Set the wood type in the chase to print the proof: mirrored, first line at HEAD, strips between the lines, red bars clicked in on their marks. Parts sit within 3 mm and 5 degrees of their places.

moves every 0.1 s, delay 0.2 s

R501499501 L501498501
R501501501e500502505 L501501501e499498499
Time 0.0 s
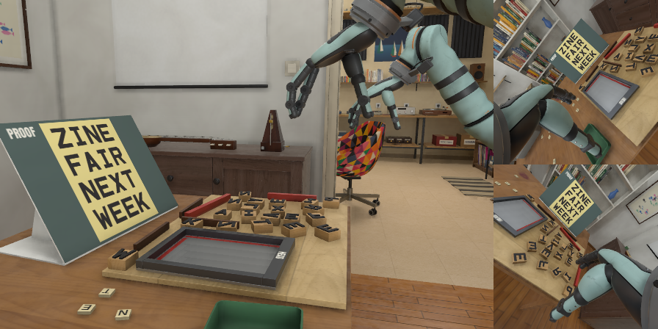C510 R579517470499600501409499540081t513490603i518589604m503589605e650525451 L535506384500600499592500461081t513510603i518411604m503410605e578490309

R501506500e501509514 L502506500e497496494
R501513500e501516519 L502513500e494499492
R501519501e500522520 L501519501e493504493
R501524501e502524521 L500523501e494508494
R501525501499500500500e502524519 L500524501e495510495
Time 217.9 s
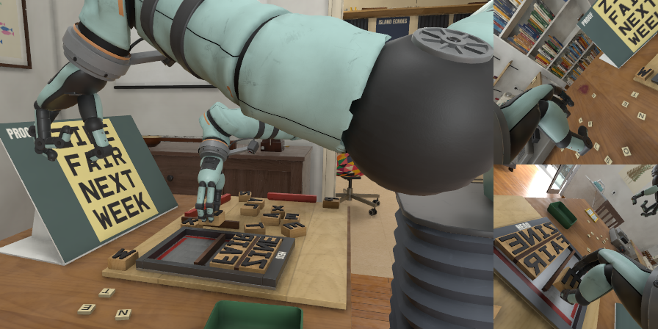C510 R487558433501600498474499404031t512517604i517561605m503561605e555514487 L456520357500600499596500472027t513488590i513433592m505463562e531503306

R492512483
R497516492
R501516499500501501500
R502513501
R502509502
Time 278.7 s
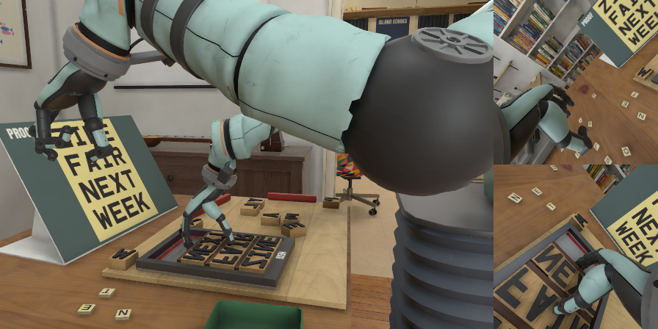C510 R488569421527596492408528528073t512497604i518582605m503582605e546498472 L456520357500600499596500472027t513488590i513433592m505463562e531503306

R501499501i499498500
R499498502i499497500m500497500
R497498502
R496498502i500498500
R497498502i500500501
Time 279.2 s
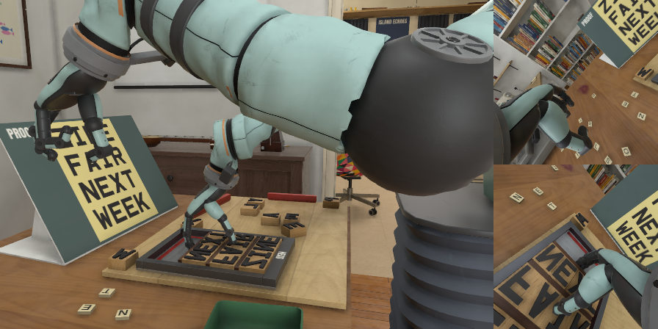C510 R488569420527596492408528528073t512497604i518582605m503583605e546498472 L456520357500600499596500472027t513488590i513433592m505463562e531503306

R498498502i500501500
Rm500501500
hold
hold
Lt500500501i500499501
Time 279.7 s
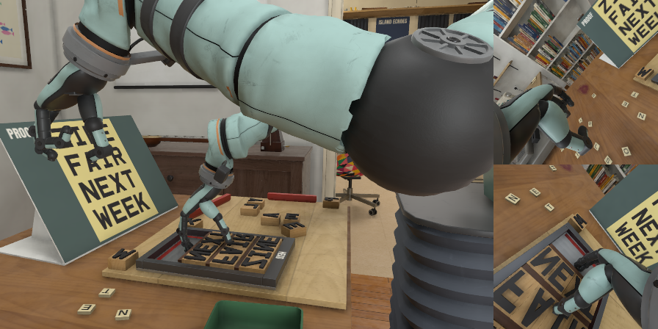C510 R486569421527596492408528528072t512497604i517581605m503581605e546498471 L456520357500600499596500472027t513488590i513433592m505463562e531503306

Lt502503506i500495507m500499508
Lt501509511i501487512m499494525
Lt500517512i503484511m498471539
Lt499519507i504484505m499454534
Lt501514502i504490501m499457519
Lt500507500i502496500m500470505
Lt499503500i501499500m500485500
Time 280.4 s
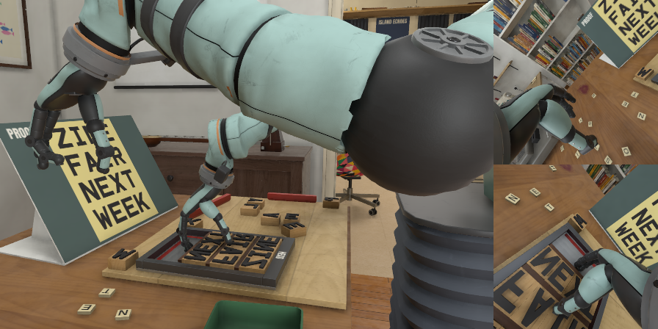C510 R486569421527596492408528528073t512497604i517582605m503582605e546498471 L456520357500600499596500472062t513503603i515415604m503441601e531503306

hold
hold
R501490500t500503500i500496500m500497500 Lt500497501i500507501m500503500
R501480501t500509500i500490500m500491500 Lt500492501i500512501m500509500
R502473505500499501500t500511500i500494500m500489500 Lt500488501i500515501m500512500
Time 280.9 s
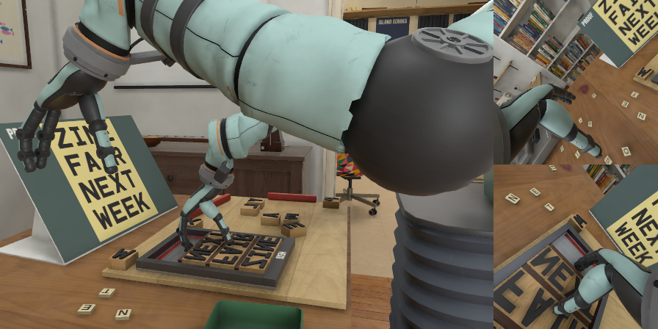C510 R486569421527596492408528528073t512497604i517582605m503582605e546498471 L456520357500600499596500472081t512511603i517411604m503410605e531503306

R503472512501499503500t500505500i500494500m500495500 Lt500488500i500513500m500512500
R506479525501499503500t500504500i500496500m500496500 Lt500488500i500506500m500512500
R508487538501498503500t500504500i500495500m500499500 L501499502t500489500i500505500m500511500
R509492545501498503500t500502500i500498500m500498500 L500503509t500494500i500504500m500505500
R509494546501498503500t500503500i500497500 L499507516t500499500i500501500m500500499
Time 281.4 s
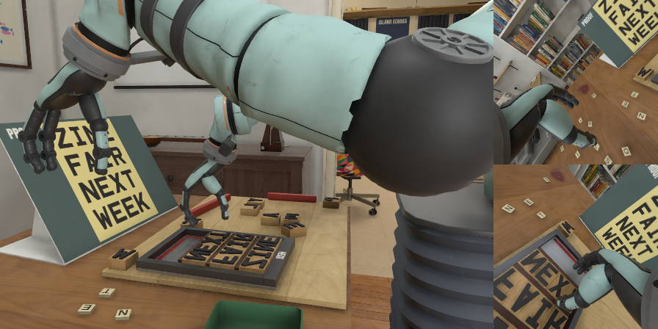C510 R487557427523597493407524527054t513506604i517573605m503573605e546491481 L456520357500600499596500472057t513497604i517429605m503425605e531503306

R509495545501498503500t501500500i500501500e515494537 L499511523t500495500i500504500m500501500
R510495544501498503500t500499500 L499516529500499500500t500498500i500501500m500502500
R511496544501498503500t500499500 L497519535t500497500i500502500m500502500
R511496545501499503500 L496520539t500501500i501500500
R509495545501499503500 L497521539500499501500t500501500m500501500
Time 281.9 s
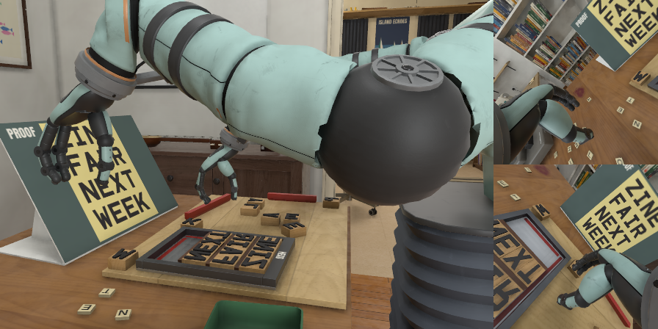C510 R491554452516599496404517524050t513508604i517570605m503571605e554487504 L455526367500600499596500472045t513489604i517433605m503431605e528507312

R508495544501498503500 L497521538
R508496544501498503500 L496522538
R508497543501498503500 L496524538
R508496543501498503500 L496523538501499500500
R508494544500498504500e525493520 L497522537
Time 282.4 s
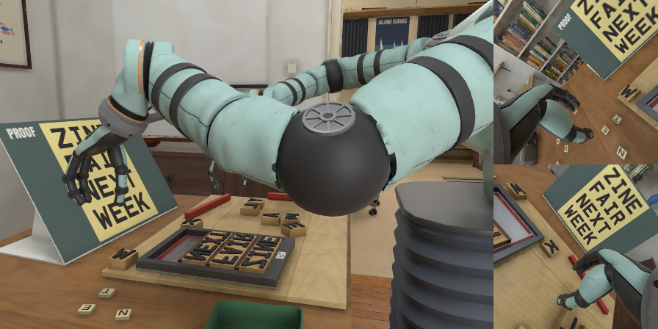C510 R495552476510600498403510521050t513508604i517571605m503571605e568485521 L452539388500600499596500473044t513489604i518433605m503432605e523514328

R508494542500498504500 L498521535500499501500
R508494539501499503500 L498521533t500499500
R507495534501499503500 L498521528
R507497530501499503500 L499521521
R506497525501499502500 L500520512
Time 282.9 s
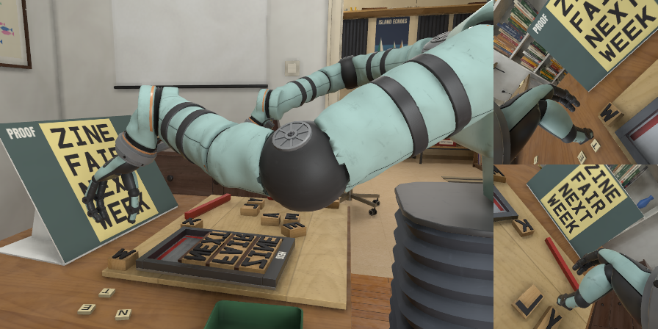C510 R499550500503600499402503518050t513508604i517571605m503571605e583482533 L450552408500600499597500475044t513489604i518433605m503433605e520518346

R505497520500499502500 L501520504
R504497515 L501517500
R504497512 L502512499
R503498506 L501506498
L501500499
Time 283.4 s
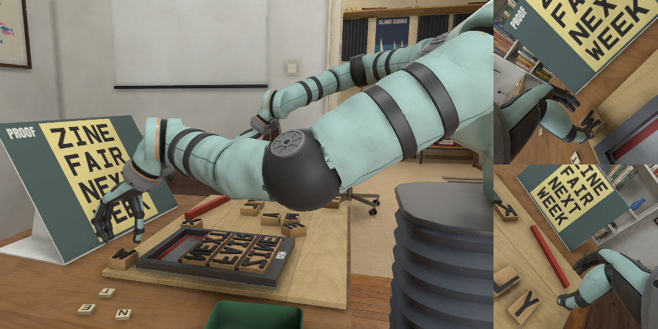C510 R502549514499600500401499516050t513508604i517571605m503571605e591481537 L449564415500600499597500475044t513489604i518433605m503433605e522521354

hold
hold
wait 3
R500498498 L500498497
L500498497500499500500
hold
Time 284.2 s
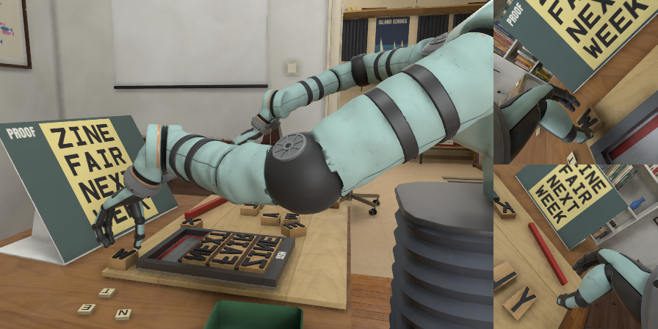C510 R502549515499600500401499516050t513508604i517571605m503571605e592480537 L449566415500600499597500475044t513489604i518433605m503433605e522521354

hold
L501505498
L501512497
L500513498500499500500
L500509498
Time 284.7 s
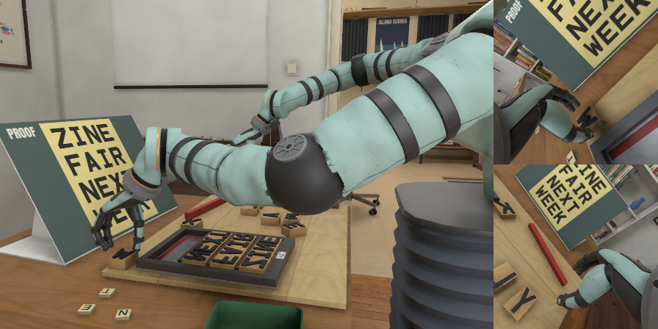C510 R502549515499600500401499516050t513508604i517571605m503571605e592480537 L449568414500600499597500476044t513489604i518433605m503433605e522522354

L501504499
hold
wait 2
Lt500495500i499505500m500505500
hold
Li500505500
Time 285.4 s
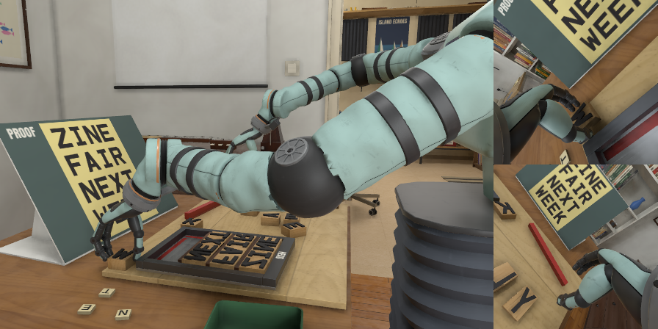C510 R502549515499600500401499516050t513508604i517571605m503571605e592480537 L449572414500600499597500476044t513489604i518433605m503433605e523523355

Lt500496500i500504500m500504500
Lt500499500i500501500m500501500
Lt500494499i500504499m500502499
Lt501488498i500507499m500503499
Lt501487497i500508498
Lt501486497i500509498m500505499
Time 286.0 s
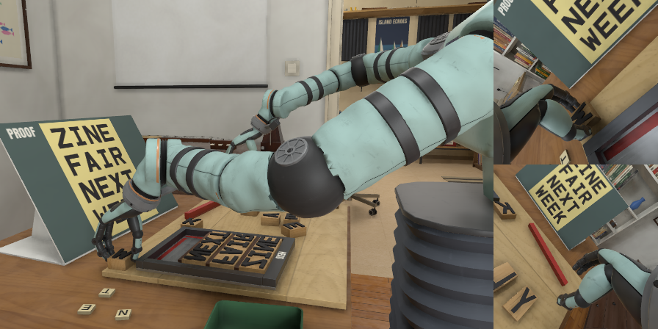C510 R502549515499600500401499516050t513508604i517571605m503571605e592480537 L449572414500600499597500476034t513484605i518438605m503438605e523523355

hold
hold
L501489499m500505499
L501481500500501500500
L501481500500507500500
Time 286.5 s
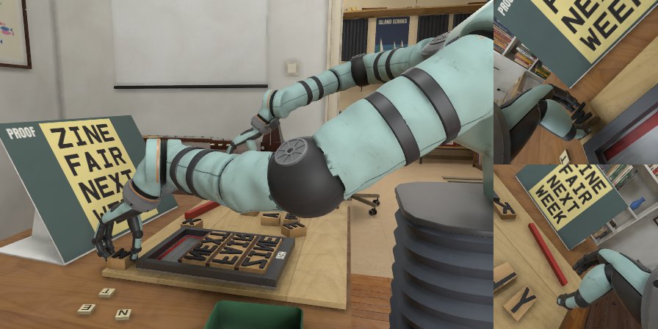C510 R502549515499600500401499516050t513508604i517571605m503571605e592480537 L449572414500600499597500476031t513483604i518439605m503438605e523523355

L501484499501514500500
L502486498501517500500
L503487499500518500500
L506489499500519500500
L509491499500519500500
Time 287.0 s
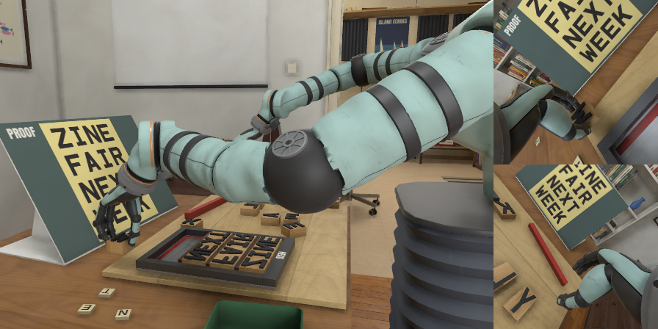C510 R502549515499600500401499516050t513508604i517571605m503571605e592480537 L449563414499600499591500459031t513483604i518439605m503438605e521520350

L510494499500518500500
L511496499501518500500
L512497499501518499500
L512498498500518499500
L511499498500518500500
